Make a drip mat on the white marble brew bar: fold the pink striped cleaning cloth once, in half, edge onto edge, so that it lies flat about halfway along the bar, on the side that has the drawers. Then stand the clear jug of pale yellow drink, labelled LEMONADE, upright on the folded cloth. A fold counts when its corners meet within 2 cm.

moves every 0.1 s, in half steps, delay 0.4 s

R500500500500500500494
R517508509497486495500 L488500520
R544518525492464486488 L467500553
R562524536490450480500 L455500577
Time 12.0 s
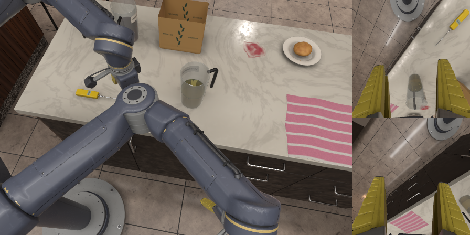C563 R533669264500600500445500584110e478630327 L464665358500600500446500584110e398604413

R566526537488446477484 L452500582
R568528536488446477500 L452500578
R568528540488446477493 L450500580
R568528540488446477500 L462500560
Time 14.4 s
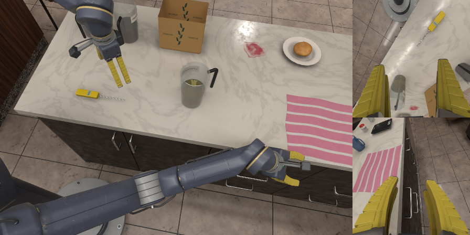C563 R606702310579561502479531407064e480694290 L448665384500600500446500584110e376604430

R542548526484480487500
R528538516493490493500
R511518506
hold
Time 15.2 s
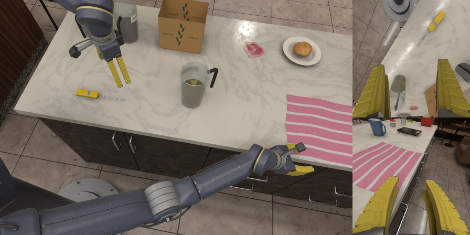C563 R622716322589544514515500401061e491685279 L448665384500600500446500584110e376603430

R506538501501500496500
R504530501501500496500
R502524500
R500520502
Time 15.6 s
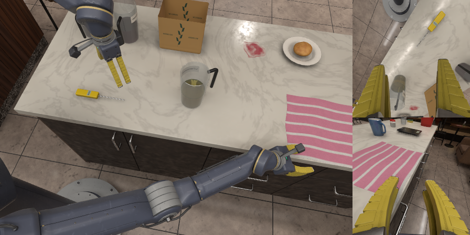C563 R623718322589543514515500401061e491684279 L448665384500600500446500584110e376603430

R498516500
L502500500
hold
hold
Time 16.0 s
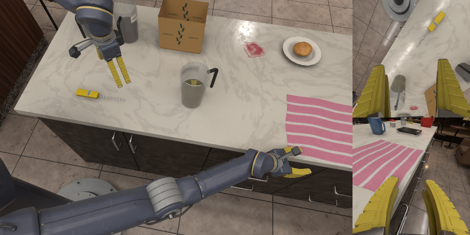C563 R624723322590540515515501401061e493681281 L448665384500600500446500584110e376603430

R487512502
R477508504
R462508507
R451508509 L500500500
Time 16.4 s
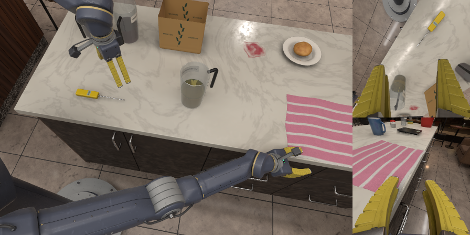C563 R624724322590540515516502401061e493680281 L448665384500600500446500584110e376603430

R447508510e450570496
R447508512
R447508512
R451508511
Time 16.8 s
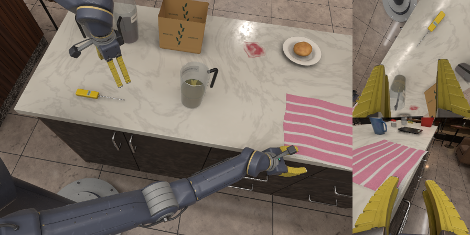C563 R619724323590541515515502401061e489688279 L448665384500600500446500584110e376603430

R468508506
hold
hold
hold
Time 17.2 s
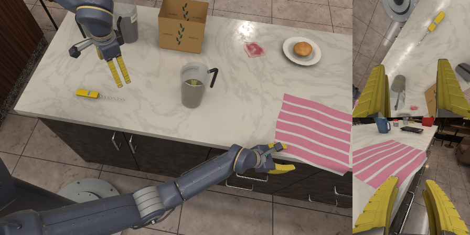C563 R608723326590541515515501401061e479701278 L448665384500600500446500584110e376603430

hold
hold
hold
hold
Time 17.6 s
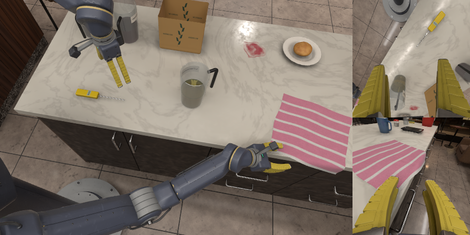C563 R606723326590540514515501401061e476704278 L448665384500600500446500584110e376603430

hold
hold
hold
R479508504
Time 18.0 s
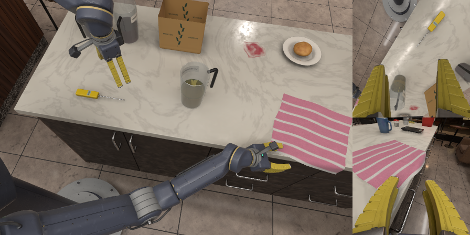C563 R606723326590540514515501401061e476704278 L448665384500600500446500584110e376603430

R462508509
R453508511
R457508512
R472508507
R489508502
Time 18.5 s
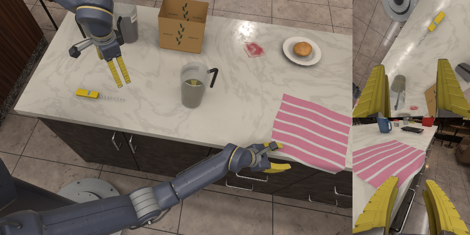C563 R604723327590540514515501401061e475705278 L448665384500600500446500584110e376603430

hold
hold
hold
hold
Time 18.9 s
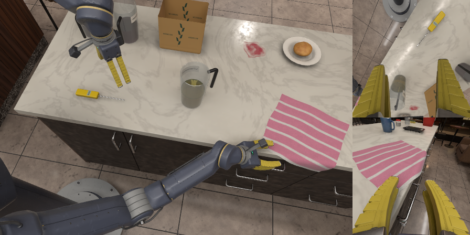C563 R597723329590540514515501401061e469710278 L448665384500600500446500584110e376603430

hold
L503504496498500500500
L505508493496500499500
L509512487493500497500e502506502
L510514481491498496500e500508502
L510518478487498495500e500514502
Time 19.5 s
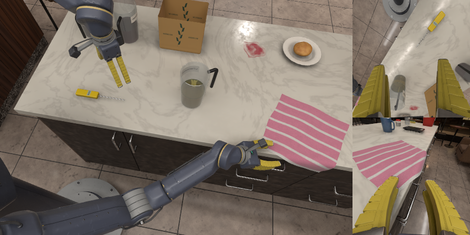C563 R597723329590540514515501401061e469710278 L448665384500600500446500584110e376603430

L515522474483498495500e501518504
L518524469481496492500e501520504
L519524463479494492500e501524504
L521524457475494491500e501528504
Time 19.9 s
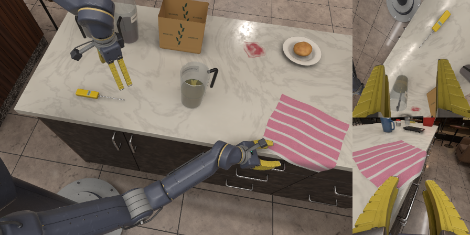C563 R597723329590540515515501401061e469710278 L450667381502600495445505583110e376605430

L523524454471492490500e501532506
L526522450469490490500e501534506
L528522448467488492500e499536506
L531518445463484491500e499538506
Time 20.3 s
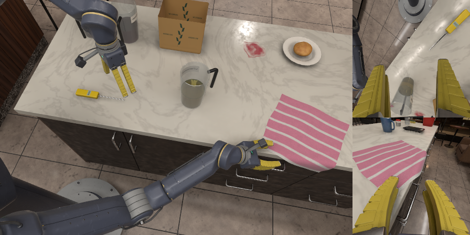C563 R597723329590540514515501401061e469710278 L453672374506598482443518580110e377609431

L533514445461482490500e497540506
L535510446459478492500e497542506
L537508448457474492500e495546505
L540502453454472493500e495548505
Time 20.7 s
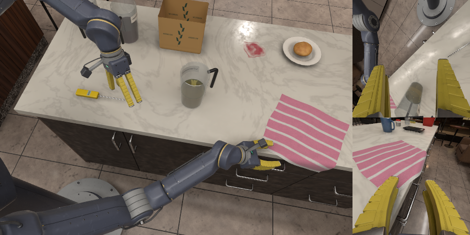C563 R597723329590540514515501401061e469710278 L458677364514592462440538570110e377616431

L542498459454470493500e495548503
L547496468454466495500e493550503
L547494479452464497500e491550502
L549494489451460499500e491550502
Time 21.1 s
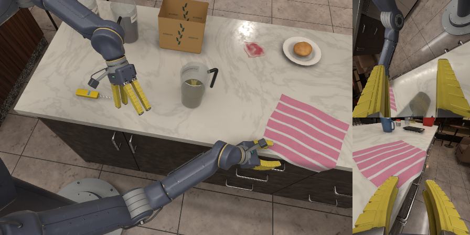C563 R597723329590540515515501401061e469710278 L466679352527576441433559545110e377624432

L551498500453458499500e492550500
L549502509453456501500e490552500
L548506524455456503500e490550498
L545510533456456504500
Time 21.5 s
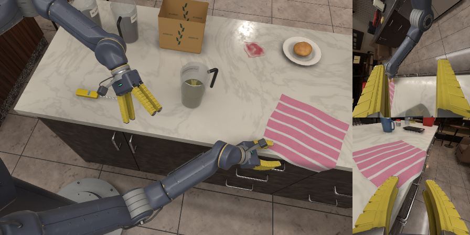C563 R597723329590540515515501401061e469710278 L475678345544553427428569507110e377634432

L541518542458454504500
L537524550460454505500
L532530555464454507500
L525536560466454508500e491538494
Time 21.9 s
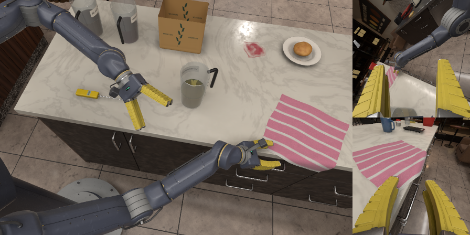C563 R597723329590540515515501401061e469710278 L486678346566530431431562462110e375644432

L518544563468456508500
L510550563472456509500
L505550560476458510500e491532494
L499550557478462508500e493528493
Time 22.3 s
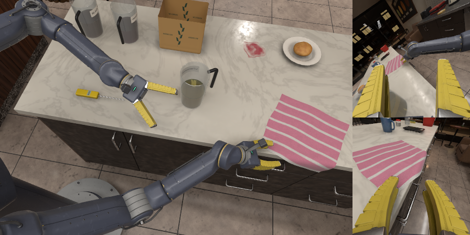C563 R597723329590540515515501401061e469710278 L494683356585516449448543426110e373653431

L495552556480464508500e493528493
L490552551484466509500e493528493
L487548544486468508500e493526493
L486544540489472506500e493522493
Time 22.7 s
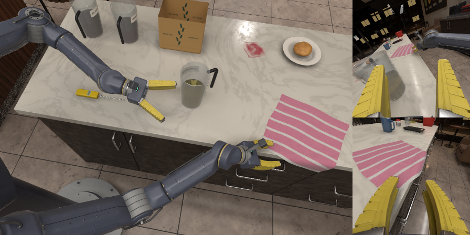C563 R597723329590540515515501401061e469710278 L497693369596514474472522407110e371661430

L487540536489476506500e495518495
L486536532491480506500e495516495
L487530526495482505500e497514495
L488524518495486505500e497510495
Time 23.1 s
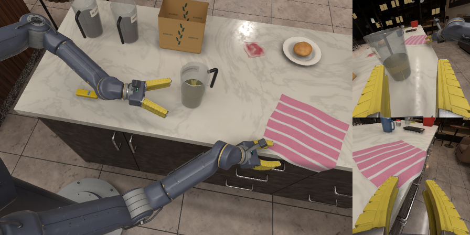C563 R597723329590540515515501401061e469710278 L495704380598518496495508400110e369667429

L491518513495490503500e498508498
L494510509498494502500
hold
hold
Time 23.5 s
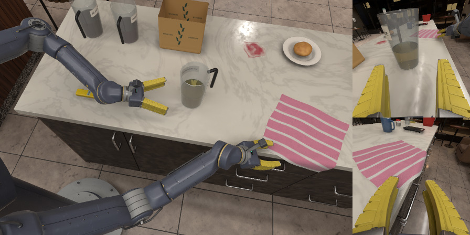C563 R597723329590540515515501401061e469710278 L492711387597522510510502401110e368671428

L506502501
L525510509
L544520517
L554518517
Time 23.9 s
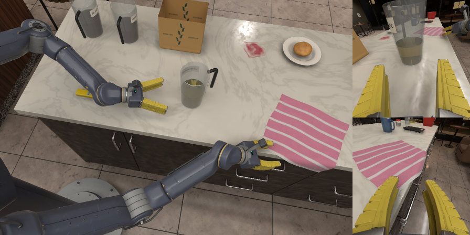C563 R597723329590540515515501401061e469710278 L491714389596524514515500401110e367672428

L554512515
L557504513
L555500511
L548500507
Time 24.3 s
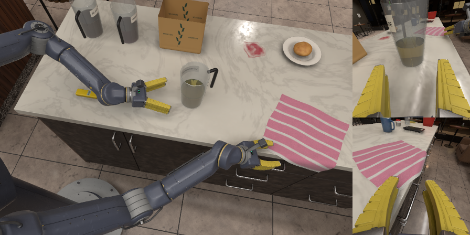C563 R597723329590540514515501401061e469710278 L496716391596524514515500401110e370672426

L540500506
L533500506
L531500506
L530502504
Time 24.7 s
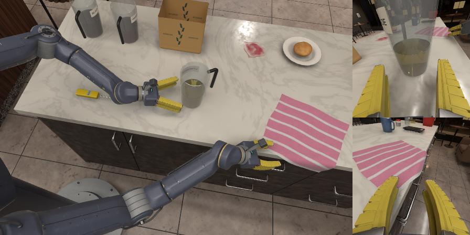C563 R597723329590540514515501401061e469710278 L507717393596524514515500401110e379672421

L527500505
L516500503
hold
hold
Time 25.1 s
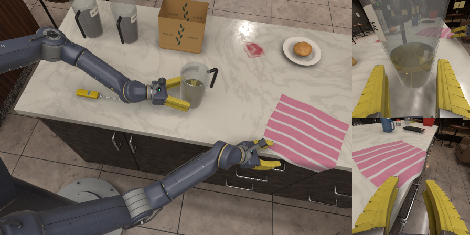C563 R597723329590540514515501401061e469710278 L515717394596524514515500401110e384672417

L500500500500500500460
L502500500500500500460
L502500500500500500460
L500500500500498500460
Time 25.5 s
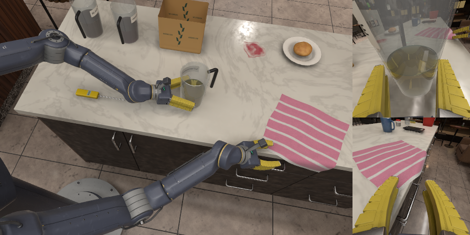C563 R597723329590540514515501401061e469710278 L519717395596524514515500401110e387671415

L499500506500498500460
L500500502500500500490
L500500502500500500490
L500500502500500500490
hold
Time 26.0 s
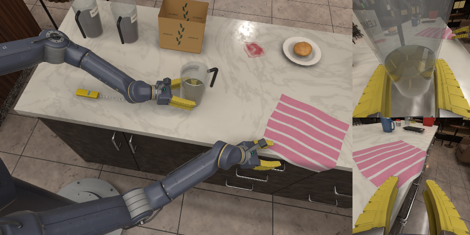C563 R597723329590540515515501401061e469710278 L519717395596524515515500401099e387671414

hold
hold
hold
L500484502
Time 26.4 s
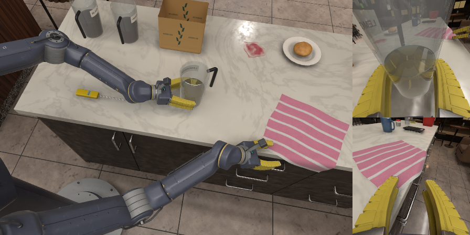C563 R597723329590540515515501401061e469710278 L519717395596524515515500401097e387671415

L497468504
L487452506500498500500
L469450512
L440464525500494498500e452474546
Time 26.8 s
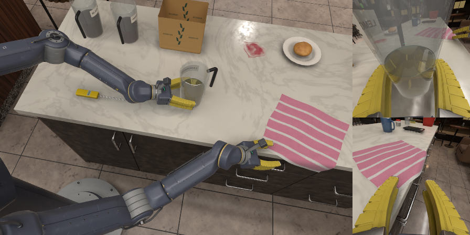C563 R597723329590540515515501401061e469710278 L519717395596524514515500401097e387671415

L415482539500492498500
L404494543500492498500
L402496544500492498500
L404496543500490500500
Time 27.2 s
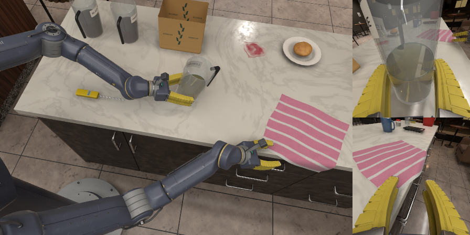C563 R597723329590540515515501401061e469710278 L516710396596525516516500401098e385666419

L404496543500490500500
L404494543500492498500
L404494543500492498500e413498528
L407496541500492498500e416494524
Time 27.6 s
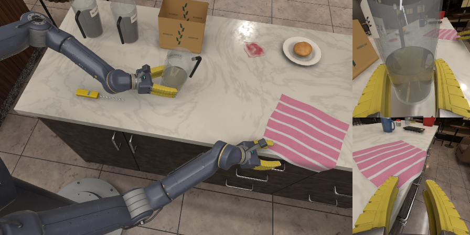C563 R597723329590540515515501401061e469710278 L496708405595524522522500403098e368665430

L408496541502490498500
L408496541500490498500
L411494540500492498500
L411496540500492500500
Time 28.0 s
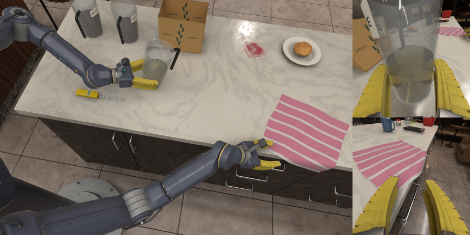C563 R597723329590540515515501401061e469710278 L476708414593525528529499404098e349665437

L413498540502492500500
L424504534502492498500e428490502
L440514525500494498500
L467528514
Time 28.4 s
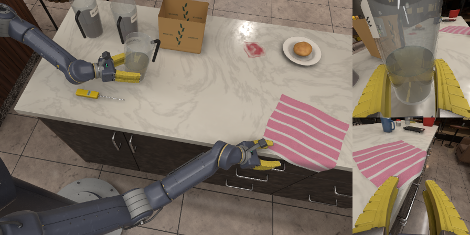C563 R597723329590540515515501401061e469710278 L456708423591524534535500406098e331664441

L487538506
L500536500
L500524500
L498522500
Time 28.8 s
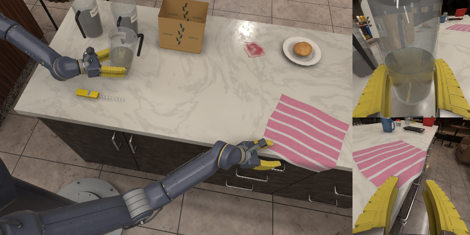C563 R597723329590540515515501401061e469710278 L440710430589524539540500408098e316662442

hold
R498508500 L502508500
hold
L502506500500500502505
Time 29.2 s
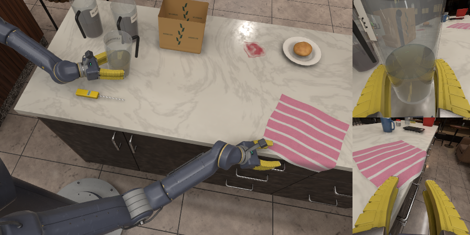C563 R597723329590540515515501401061e469710278 L438716431589523539540500408098e314667440

L500506500500500498500
L498510500503500496510
L498506500503500496500
hold
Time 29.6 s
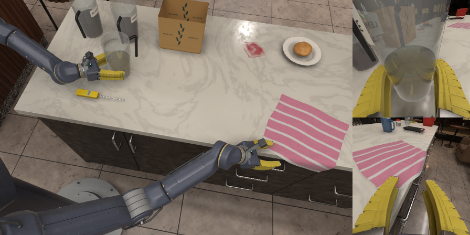C563 R597723329590540515515501401061e469710278 L438716431589523539540500408097e314667440

L500502500
L498502498
L485500493497500504500
L470496486497500506500
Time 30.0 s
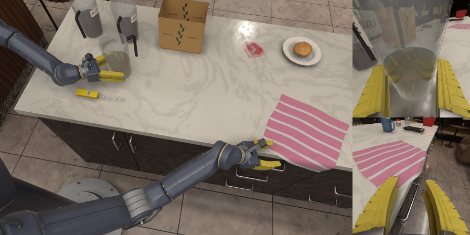C563 R597723329590540515515501401061e469710278 L438717431590520539540500408110e314669439

L463490483499500506500
L459486480499500504500
L453478479e463480501
L449474478
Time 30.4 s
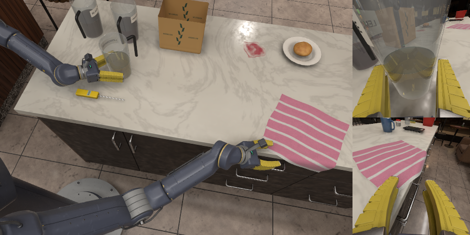C563 R597723329590540515515501401061e469710278 L437718430590521539540500408110e313669439

L450472476
L453472479
L472482486
L491494496500500500500
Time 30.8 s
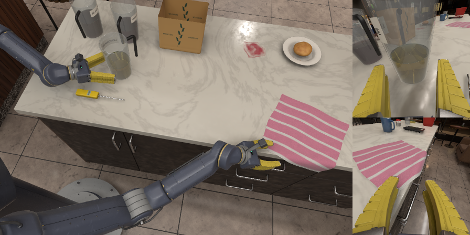C563 R597723329590540515515501401061e469711278 L428714426589524539540500408110e305665440

hold
hold
R499488504
R502470511
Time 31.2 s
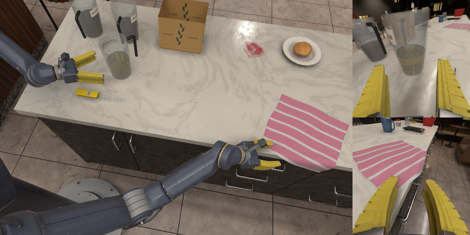C563 R597723329590540515515501401061e469711278 L419709422589524539540500408110e297662439

R513468537498494500500
R525482562498488500500e530458532
R534492578500486500500
R534496586500486500500
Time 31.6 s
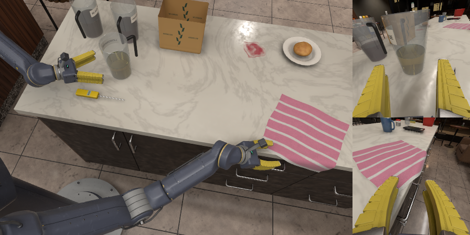C563 R596723329590541514515501401061e469710278 L418709422589524539540500408110e297662439

R535498584500486500500
R532502577500486500500
R526514554500490500500
R517528530
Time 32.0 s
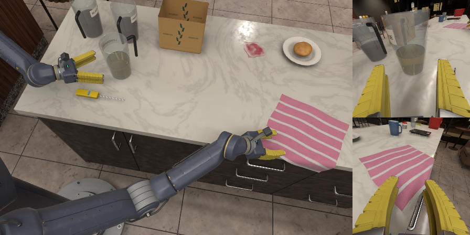C563 R601718340589541520522500402061e475702285 L419709422589524539540500408110e297662439

R508532512
R503524505
R502514502
R500510500500498502500
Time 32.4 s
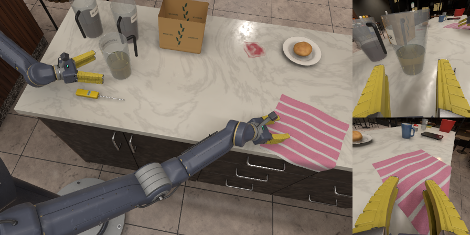C563 R608719356587540527530500405061e484685294 L419709422589524539540500408110e297662439

hold
hold
R483508505498498502500
R466508510498494502500
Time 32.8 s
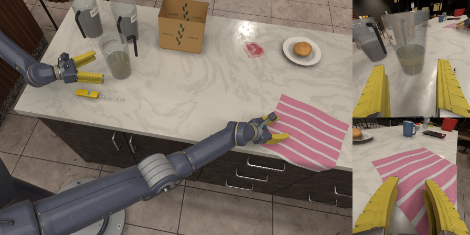C563 R610723357587540528531500405061e487677297 L418709422589524539540500408110e297662439

R446508514500490500500
R435508518500488500500
R428508523498486500500e450578474
R428508523500484500500e454566477
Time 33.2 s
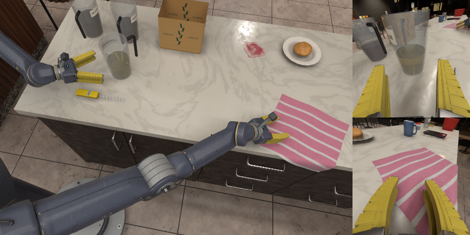C563 R609723358587540529532500405061e486679296 L418709422589524539540500408110e297662439

R428508523500484500500e458558474
R429508521498486500500
R426508522498488500500
R424508522500488502500
